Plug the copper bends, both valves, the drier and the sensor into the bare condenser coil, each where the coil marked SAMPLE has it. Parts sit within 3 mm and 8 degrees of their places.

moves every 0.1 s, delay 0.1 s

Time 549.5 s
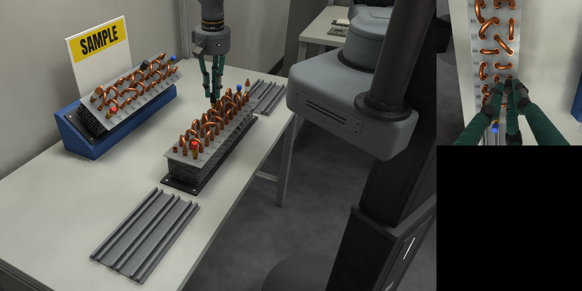C537 R494628488500600499405499470020e531509478

R500505499
R500505500
R501506501
R501506501
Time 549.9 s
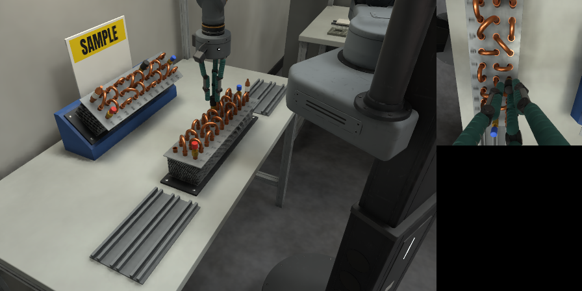C537 R494631488499600500405499469020e530511478

R501506500
R501504500
hold
hold
R501501500500500500514
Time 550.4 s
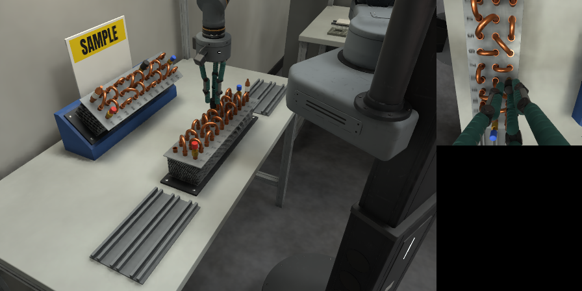C537 R494633488498600500405498469020e530512478

R501501500500500500507
hold
hold
R499497500
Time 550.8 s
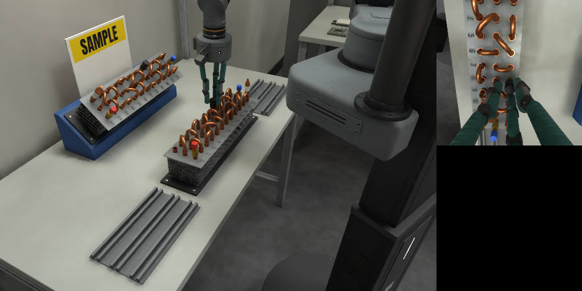C537 R494633488498600500405498469027e530512478

R499489500
R502482503
R506480511
R512483522500500499508
